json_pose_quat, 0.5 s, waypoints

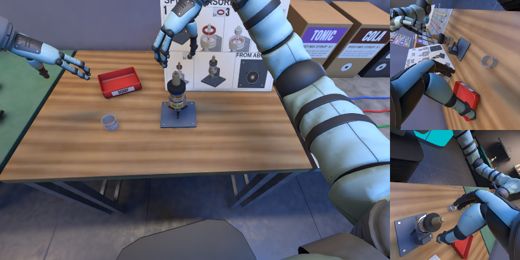R 513 -78 227, 8 2 -100, -36 93 -1, 68, tips 13 -1 104, 18 80 105, 3 80 105. L 586 210 162, 33 -2 -94, 15 99 4, 81, tips 13 10 103, 18 -89 104, 3 -90 105. Base. Camera 150 -19 453, 55 -17 -82, -24 -97 4
{"right": {"position": [0.513, -0.078, 0.227], "rotation": [0.042, -0.186, 0.982, 0.002], "gripper": 0.068, "thumb": [0.013, -0.001, 0.104], "index": [0.018, 0.080, 0.105], "middle": [0.003, 0.080, 0.105]}, "left": {"position": [0.586, 0.210, 0.162], "rotation": [0.168, 0.080, 0.983, 0.005], "gripper": 0.081, "thumb": [0.013, 0.010, 0.103], "index": [0.018, -0.089, 0.104], "middle": [0.003, -0.090, 0.105]}, "base": [0.000, 0.000, 0.000]}

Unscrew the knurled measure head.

{"right": {"position": [0.513, -0.072, 0.219], "rotation": [0.003, -0.147, 0.989, -0.001]}, "left": {"rotation": [0.171, 0.078, 0.982, 0.004], "middle": [0.003, -0.089, 0.105]}, "base": [0.001, 0.001, 0.001]}
